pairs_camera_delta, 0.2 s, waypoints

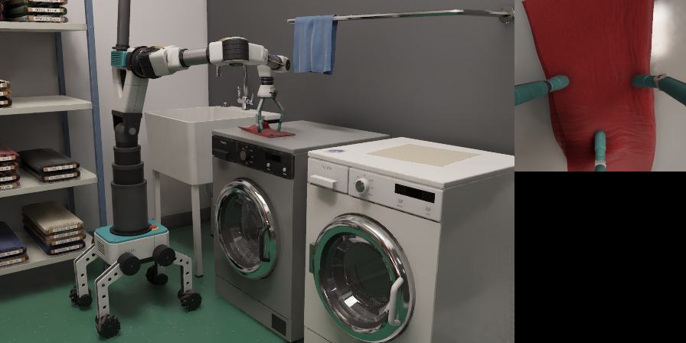R 43 -191 2447, 0 97 23, -100 -2 8, 93, tips 0 -52 200, 46 27 200, -46 27 200. Base. Camera 1242, 0 -97 -23

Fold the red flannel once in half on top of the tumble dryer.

position x=-43 y=-10 z=+57 rotation rx=-0.2 ry=+0.4 rz=-0.5 grip=-1 thumb thumb_x=+0 thumb_y=+0 thumb_z=-1 index index_x=-2 index_y=+0 index_z=+0 middle middle_x=-1 middle_y=+2 middle_z=+0 | base forward=+0 left=+0 turn_left=+0.0
